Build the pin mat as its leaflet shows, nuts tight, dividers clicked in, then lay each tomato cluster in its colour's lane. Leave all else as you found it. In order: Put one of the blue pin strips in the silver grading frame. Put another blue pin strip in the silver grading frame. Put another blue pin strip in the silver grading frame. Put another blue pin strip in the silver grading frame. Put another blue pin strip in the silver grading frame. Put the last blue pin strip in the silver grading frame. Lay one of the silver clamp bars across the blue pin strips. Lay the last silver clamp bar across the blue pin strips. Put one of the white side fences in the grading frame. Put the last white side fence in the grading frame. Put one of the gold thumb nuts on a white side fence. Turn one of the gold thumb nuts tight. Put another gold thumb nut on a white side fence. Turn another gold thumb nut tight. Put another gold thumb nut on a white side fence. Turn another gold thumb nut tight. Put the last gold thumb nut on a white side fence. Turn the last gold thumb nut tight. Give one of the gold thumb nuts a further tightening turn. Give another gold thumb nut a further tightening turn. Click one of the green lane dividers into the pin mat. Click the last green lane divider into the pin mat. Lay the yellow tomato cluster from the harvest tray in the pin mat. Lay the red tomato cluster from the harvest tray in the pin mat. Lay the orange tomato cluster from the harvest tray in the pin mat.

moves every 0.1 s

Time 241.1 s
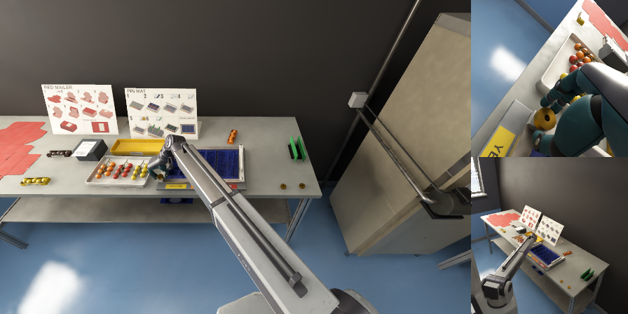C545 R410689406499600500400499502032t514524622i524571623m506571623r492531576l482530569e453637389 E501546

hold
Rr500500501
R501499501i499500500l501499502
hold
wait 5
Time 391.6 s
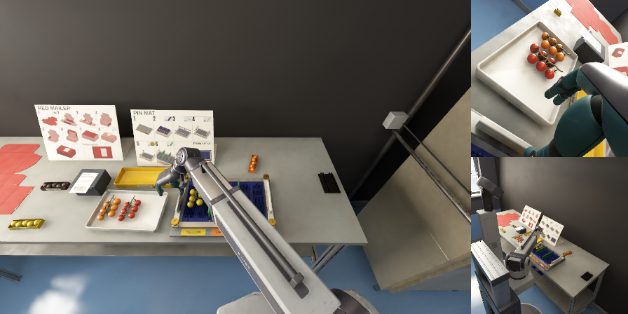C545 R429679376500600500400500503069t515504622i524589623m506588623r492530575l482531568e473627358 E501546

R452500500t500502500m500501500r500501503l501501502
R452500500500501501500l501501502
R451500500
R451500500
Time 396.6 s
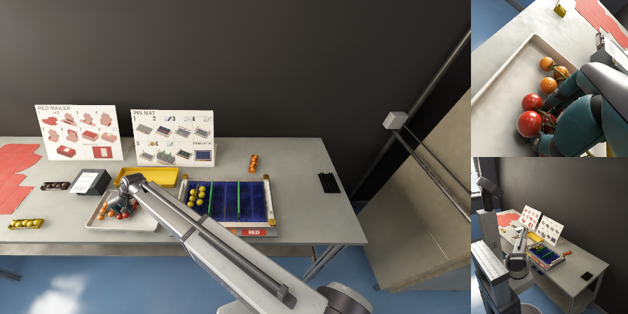C545 R377701367500600500401500510021t516523621i523560622m506560623r492529568l483531559e424647352 E501546

Ri500497499m500494498r500500497
hold
hold
R501488501
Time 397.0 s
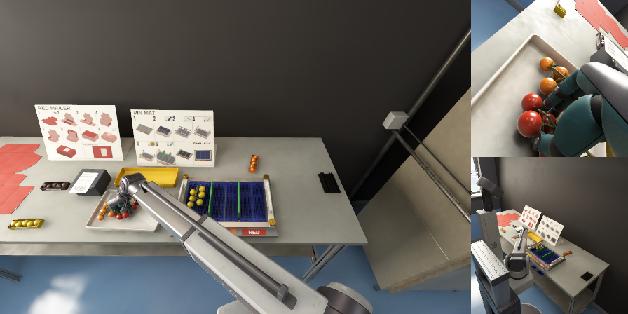C545 R377701367500600500401500510020t516524621i524559622m507560623r492529567l483531559e424647352 E501546

R501475501
R501468501
R501467501
R501466501
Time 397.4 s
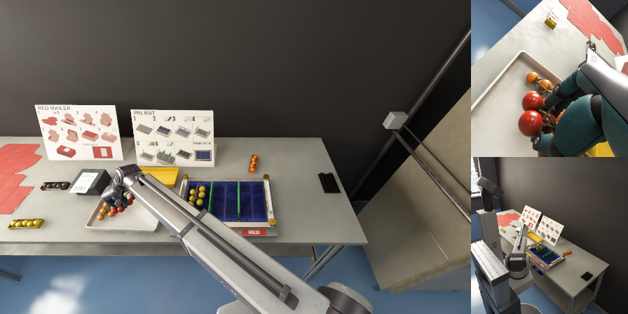C545 R377687367500600500401500510020t516524621i524559622m507560623r492529567l483531559e424636352 E501546

R503467501
R510470501
R519473502
R533482503
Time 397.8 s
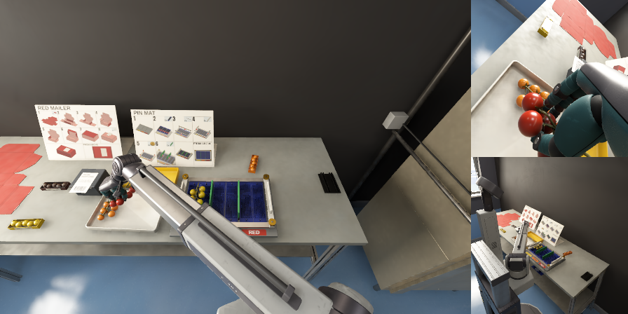C545 R383674367500600500401500510020t516524621i524559622m507560623r492529567l483531559e429625352 E501546

R544492504500499500500
R549498505t500507499m499493498
R549500505499499500500
R549500504
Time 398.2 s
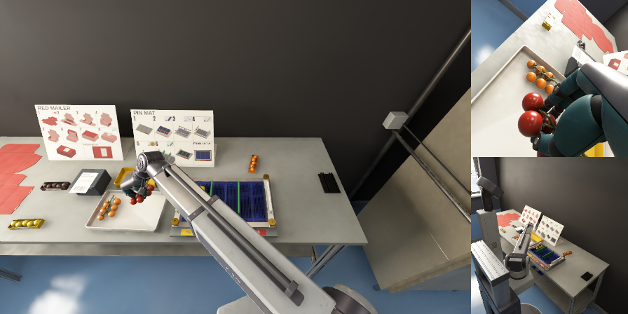C545 R404674368499600500400499509020t516523622i524559622m506559623r492529567l483531559e447623352 E501546

R550500504500499499500
R550500505500498499500
R550500505
R549500505
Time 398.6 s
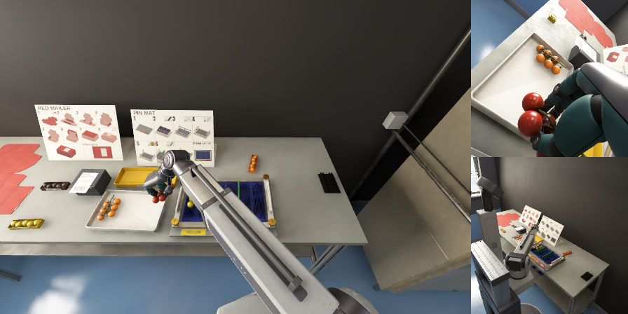C545 R425673370499600500400499507020t516523622i524559622m506559623r492529567l483531559e467623352 E501546

R549500504
R549500504500499499500
R550500505
R550500505499499500500
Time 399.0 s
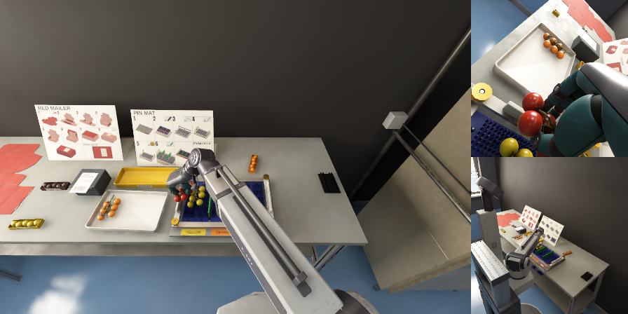C545 R447673371499600501400499506020t516523622i524559622m506559623r492529567l483531559e485623351 E501546

R549501505499498500500
R549501505
R550500505
R550500505500499499500
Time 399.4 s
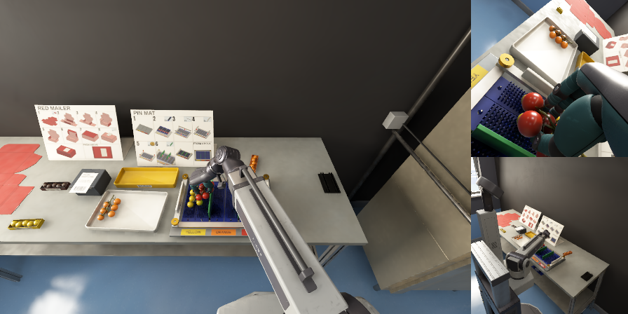C545 R468674372499600500400499505020t516523622i524559622m506559623r492529567l483531559e504623351 E501546

R550500505
R550500505
R549501505500499499500
R549501505
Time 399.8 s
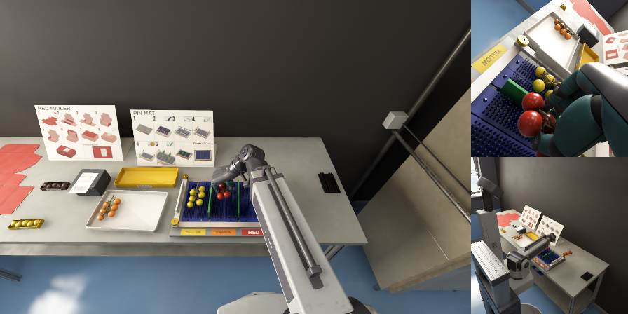C545 R489674374499600501400499503020t516523622i524559622m506559623r492529567l483531559e521623352 E501546

R550500505499499499500
R550500504499499499500
R548502504500499499500
R539509504500499499500
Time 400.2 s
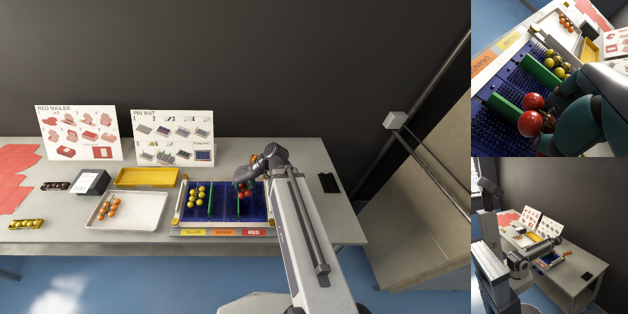C545 R510675375499600501400499502020t517523622i524559622m506559623r492529567l483531559e538624353 E501546

R527517504
R514523503
R505526502
R501522501
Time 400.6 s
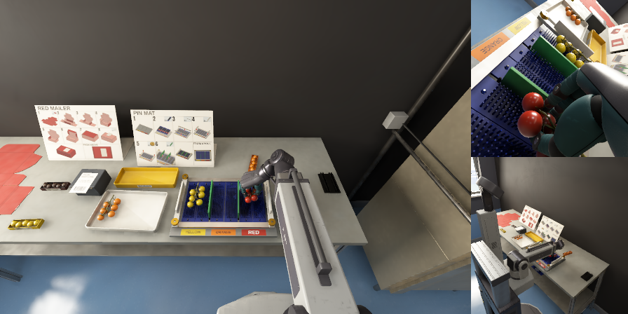C545 R515685375499600500400499502020t517523622i524559622m506559623r492529567l483531559e543631354 E501546

R500516501
R500513500
R501511500
R501507500
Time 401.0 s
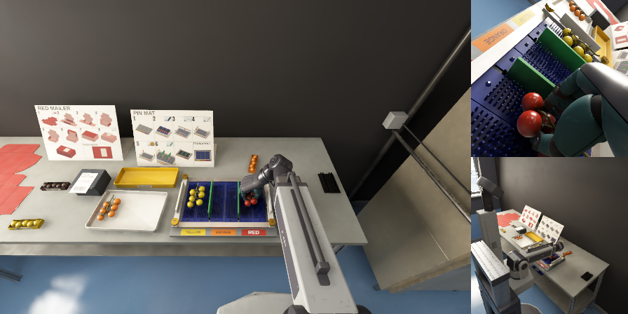C545 R515690375500600500400500502020t516523622i524559622m506559623r492529567l483531559e543636354 E501546

hold
hold
hold
Rt499504499i500499500m500497498r500500499l500500501
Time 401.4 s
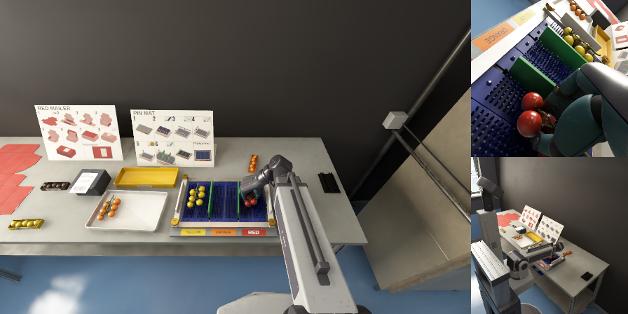C545 R515691375500600500400500502020t516523622i524559622m506559623r492529567l483531559e543637354 E501546

Rt499500500i500501500m500499500r500500499l500500499
Rt500499500m500501500r499500500l501500500
Ri500501500m500501500r499500500l501500500
Rt500499500i500501500m500501500r500500501l500500501
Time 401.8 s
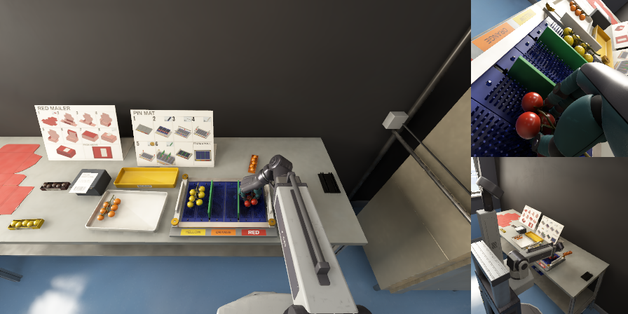C545 R515691375500600500400500502024t516521622i524560622m506561624r491529567l483531558e543637354 E501546

Ri500502500m500501500r501500500
Rt500495499i500506500m500505499
Rt499496500i500509501m500508500r500500503l500500502
Ri500508501m500509500r499502505l500499506
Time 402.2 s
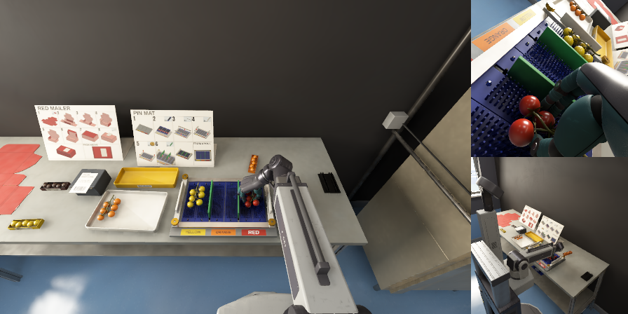C545 R515691375500600500400500502034t516518622i524567623m506567623r492529569l483531560e543637354 E501546

Rm500507500r499502506l500500505
Rt499500500i500503500r500501505l500501505
Rt499501500m500504500r500501504l500501503
R500500501m500504500r500501504l499502506
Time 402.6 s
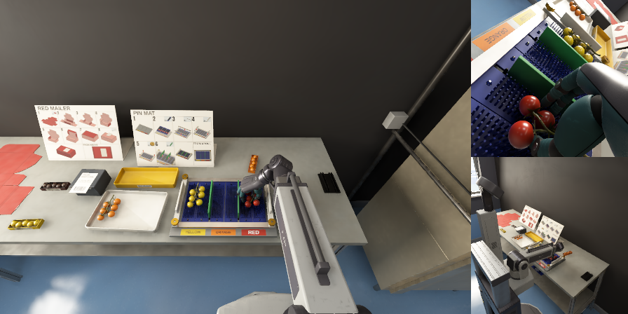C545 R515690375500600500400500502038t515517622i524571623m506569623r492530575l483531565e543637354 E501546

Rt499502500m500505500
Rl500501504
hold
Rt500501500m500506501
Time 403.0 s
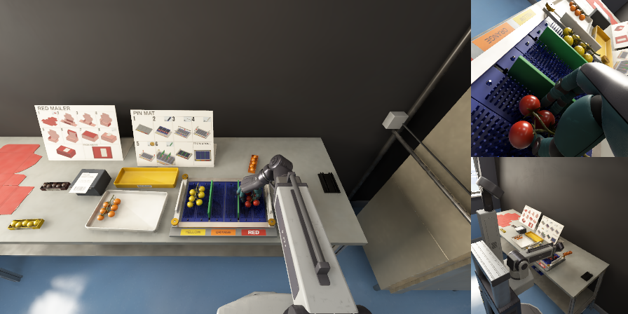C545 R515690375500600500400500502036t514519622i524571623m506570622r491531578l482532570e543637354 E501546

hold
R499499501t501497500i500503500m500509501
R499490501t501493500i500507500m500514501
R498478501t501490500i500510500m500519501
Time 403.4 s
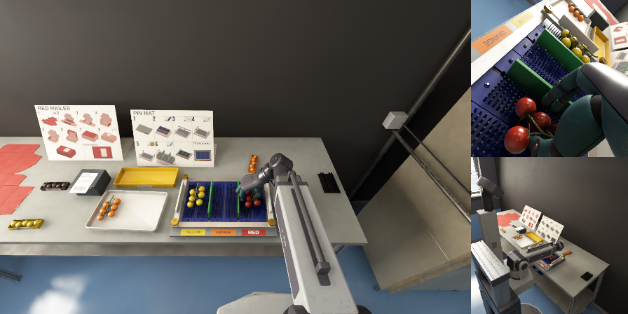C545 R515689375499600500400499502043t515517622i524574623m506575622r491531578l482532570e543635354 E501546

R487474501t500489500i500511500m500520500
R473477501t500489500i500511500m500515499
R461486501m500507500
R453495501500499500500t500497500m500498500
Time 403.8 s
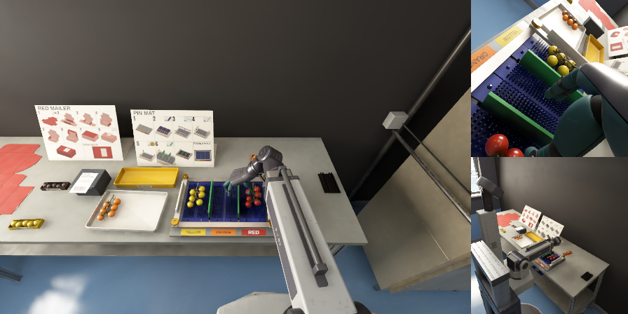C545 R501679376500600500400500501073t515503622i524588623m506595622r491531578l482532570e534627354 E501546

R449499501m500495501
R448500501t500502500
R449500501t500502500m500497500
R449500501t500502500m500499500
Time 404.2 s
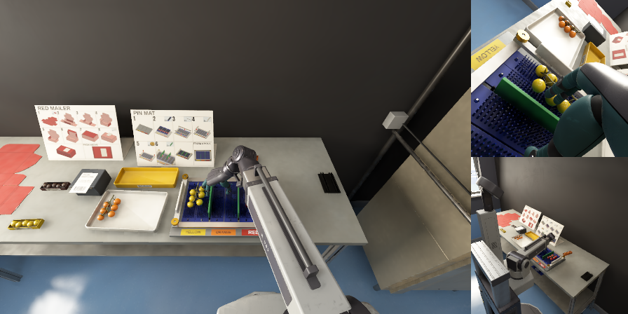C545 R478679376501600500400501501069t515505622i524589623m506589623r491531578l482532570e515627355 E501546

R449500501
R448500501
R448500501
R449500501500500501500
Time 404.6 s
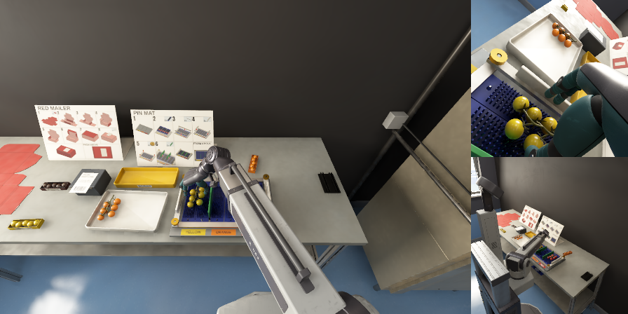C545 R455679376501600500400501501068t515506622i524589623m506589623r491531578l482532570e496627357 E501546

R449500501
R449500501
R449500501
R449501501
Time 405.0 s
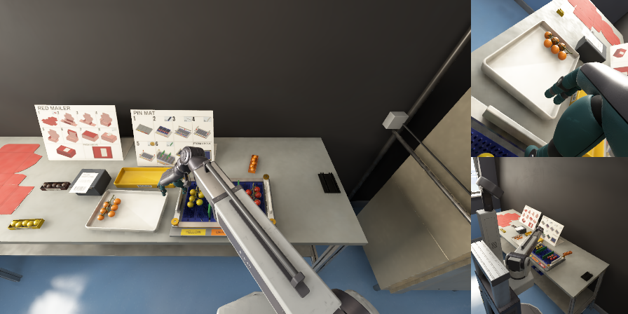C545 R432679376501600500400501500068t515506622i524589623m506589623r491531578l482532570e476627359 E501546

R449501501
R449500501
R448500502500499501500
R448500501
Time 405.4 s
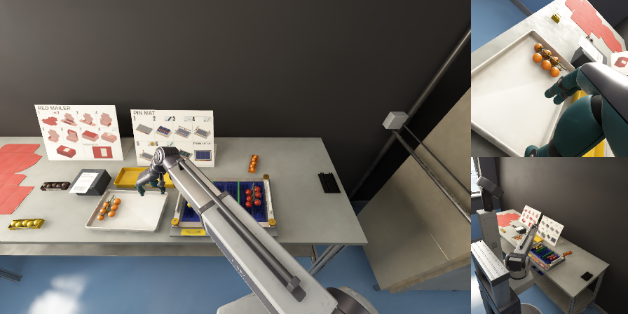C545 R409679376501600500400501499068t515506622i524589623m506589623r491531578l482532570e455627361 E501546

R449500501
R449500502
R449500502
R449500502
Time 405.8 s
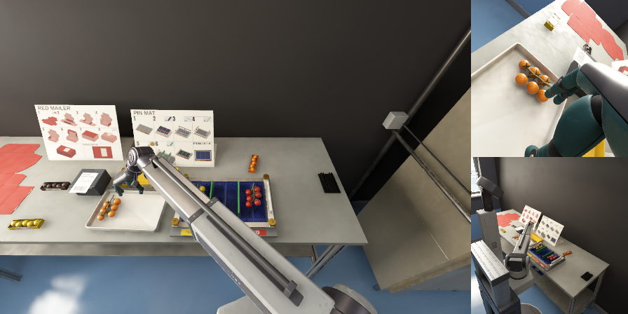C545 R386679377501600500400501499068t515506622i524589623m506589623r491531578l482532570e434627363 E501546

R449500501
R450500501
R459500502
R470499502
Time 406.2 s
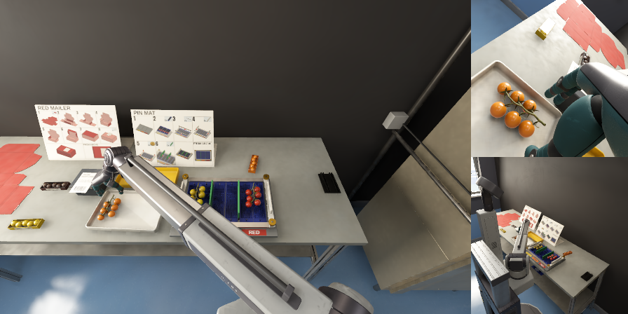C545 R366679377501600500400501499068t515506622i524589623m506589623r491531578l482532570e415628365 E501546

R484499502
hold
hold
hold
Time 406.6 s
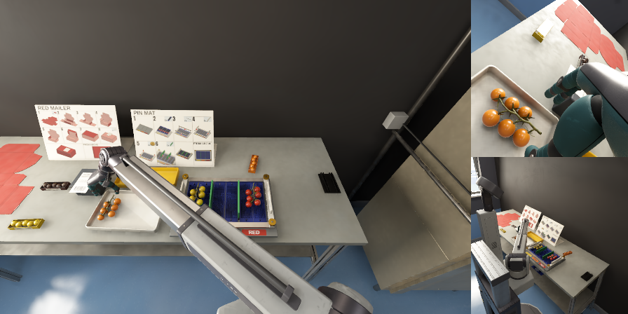C545 R363679377500600500400500499068t515506622i524589623m506589623r491531578l482532570e411628365 E501546

hold
R497510492
R494520483500501501500
R493525480
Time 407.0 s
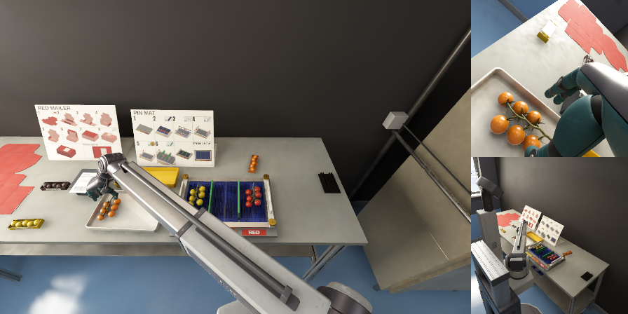C545 R361684372499600500400499500068t515506622i524589623m506589623r491531578l482532570e410632361 E501546

R494527482500501500500
R496525489500501500500
R500523496
R503519499
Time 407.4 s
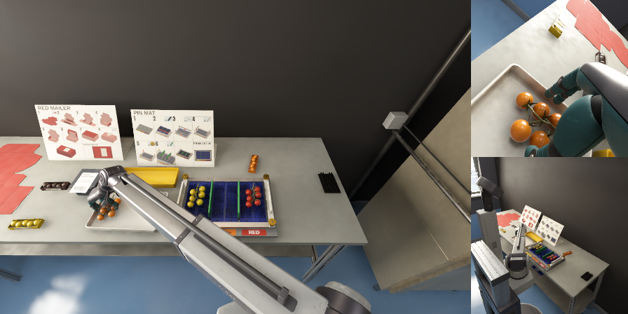C545 R359694368499600500400499501068t515506622i524589623m506589623r491531578l482532570e408641356 E501546

R504516500
R504512501
R505509501
R508506501
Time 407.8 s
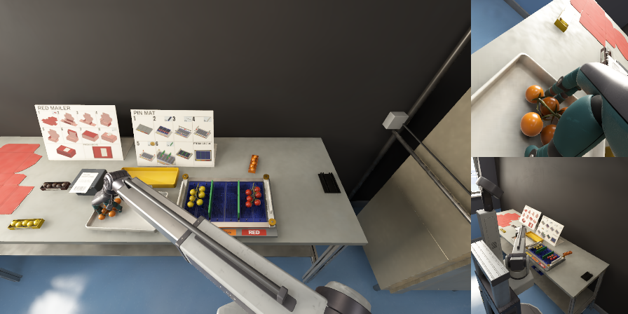C545 R361701367499600500400499501068t515506622i524589623m506590623r491531578l482532570e409647356 E501546

R511503501
R511501501
R508500501
R503499501
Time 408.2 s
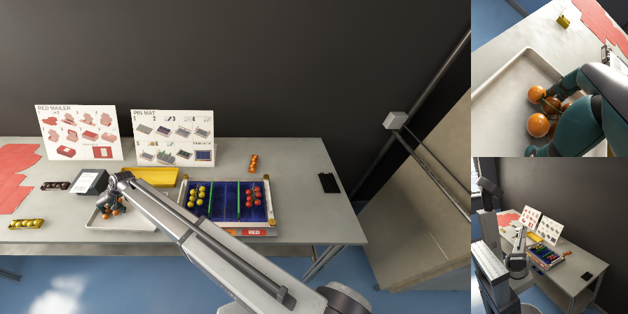C545 R365701367499600500400499501068t515506622i524589623m506590623r491531578l482532570e413648356 E501546

R498499501
hold
hold
hold
R500499501t500503500i500496500m500497500
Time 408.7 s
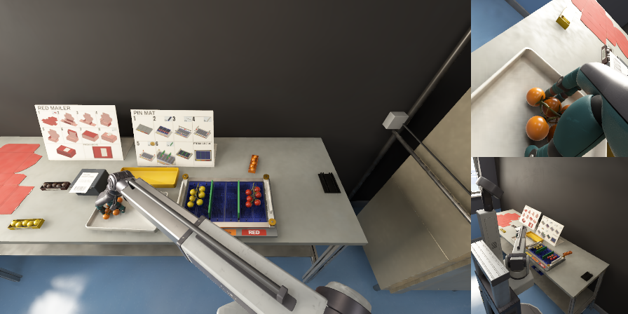C545 R364701368499600500400499501068t515506622i524589623m506589623r491531578l482532570e412647356 E501546

R499499501t500506500i500492500m500493500
R499500501t500509500i500490500m500490500
R499500501t500510500i500489500m500489500
R499499501t500508500i500489500m500489500
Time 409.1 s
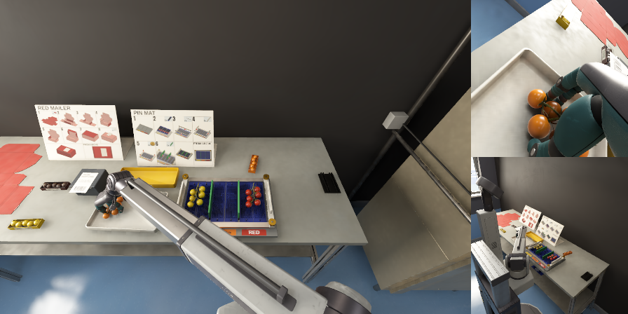C545 R363701368499600500400499501048t515515622i524577623m506579623r491531578l482532570e411648356 E501546

R499499501t500506500i500489500m500488500
R499499500t500496499i499500500m500499499
Rt500503499i499500500m500499499r500499497l500500499
R499499501t500506499r500499496l501499496
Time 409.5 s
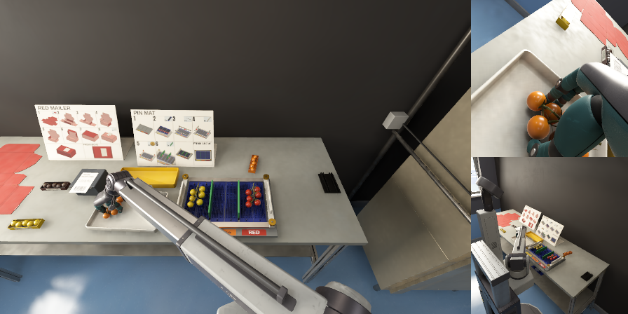C545 R362701367499600500400499501046t515513622i523574623m506576623r492531577l482532569e411647356 E501546

Rt500509499i500496499m500497499r500499496
R499500501i500494499m500495499r500499496l502499496
R499500501t500507499i500493499m500494499r500499496l501499496
R499499501i499495500r500499496
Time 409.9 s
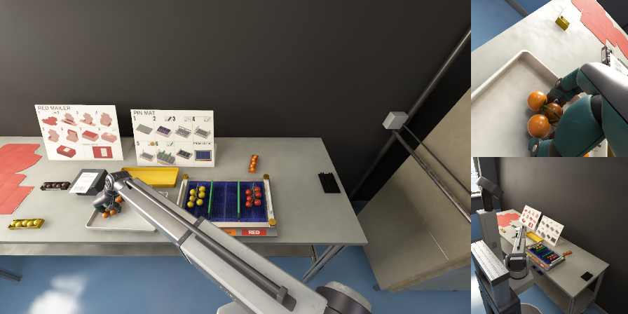C545 R361701368499600500400499501042t515515622i524571623m506574623r492530573l483531564e410648356 E501546

R499499501t500507499r500499496l501500496
R499499500r500499496
R499499500r500499496l501500497
R499499501i500497499r500500496l500500498
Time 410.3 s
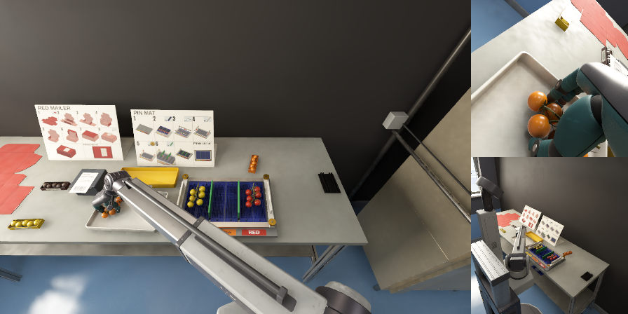C545 R361701368499600500400499501042t515516622i523571623m506574623r492529569l484531560e409648356 E501546

R499499501
R499499501t500507499r500500497
Rt500508499i500496500m500496500r500500497
R499500501i500496500m500495499
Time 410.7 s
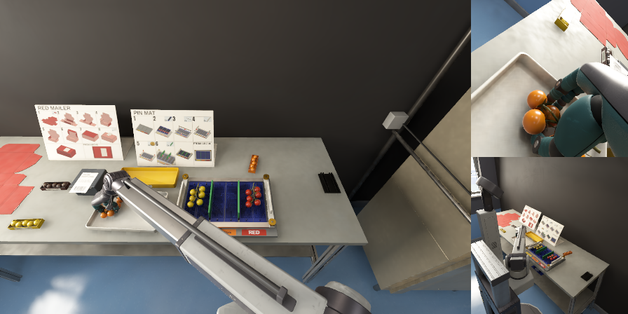C545 R360701368499600500400499501033t515521621i524569622m506571622r492529567l483531558e408647356 E501546

Rt500503500i500496500
R500499500t500503500i500496500m500495500r500501498
Rt501504500i500496500m500496500
Ri500496500m500496500
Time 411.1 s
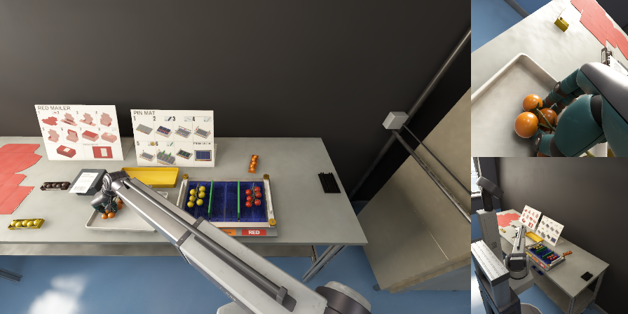C545 R360701368499600500400499501024t515525621i524564623m506565622r492529566l483531558e408647356 E501546

Rt500504499i499495499m500496499
Rt500505499
Rm500497500
hold
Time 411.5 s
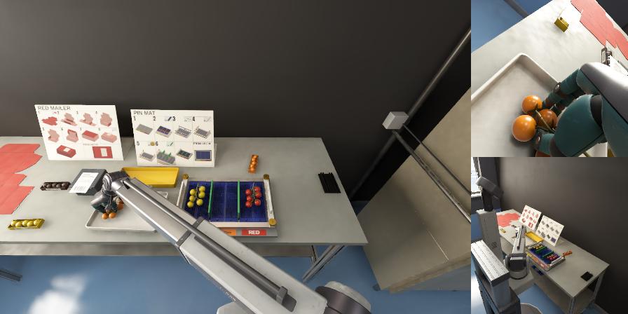C545 R360701368499600500400499501022t515526621i523562622m506563622r492529566l483531558e408648356 E501546

R501498501t501506499i500497500
R501488501i500496500
R501477501m500497499
R501470501
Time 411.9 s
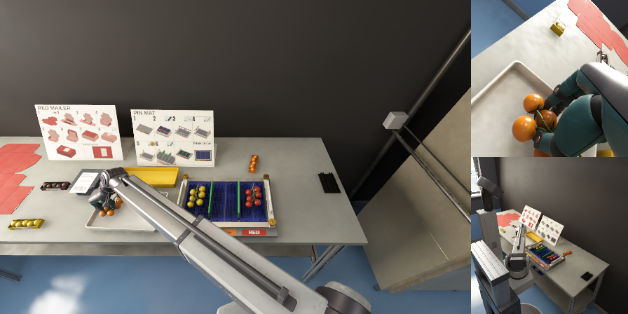C545 R360695368499600500400499501021t515526621i524562623m506562622r492529566l483531558e408643356 E501546

R501466501t500507499i499495499m500495499
R501466501
R503467501
R509470502
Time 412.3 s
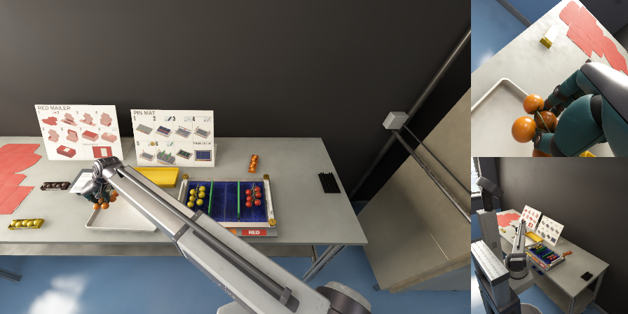C545 R360680368499600500400499501020t515525622i523560622m506561623r492529566l483531558e409631356 E501546

R518473502
R531482503
R543491504
R548497505
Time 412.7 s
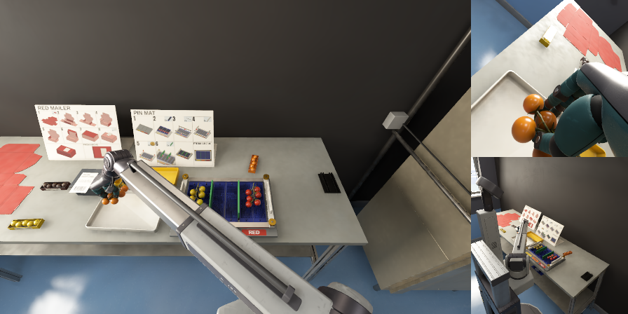C545 R372674368499600500400499501020t515525622i523560622m506561623r492529566l483531558e421624356 E501546

R549499505t501508498i500498500m500497499
R548500504
R548500505
R549500505
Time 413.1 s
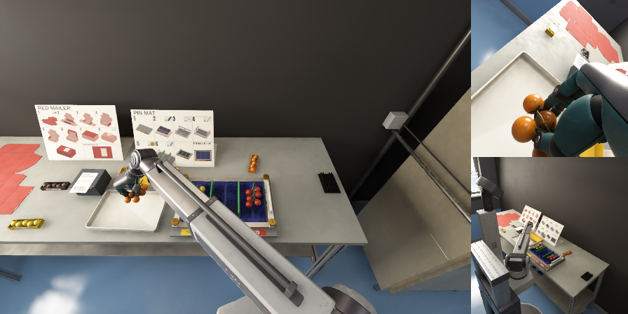C545 R394674370499600500400499501020t515525622i524561623m506561623r492529566l483531558e440624356 E501546

R548500504
R548500504
R549500505
R549500505
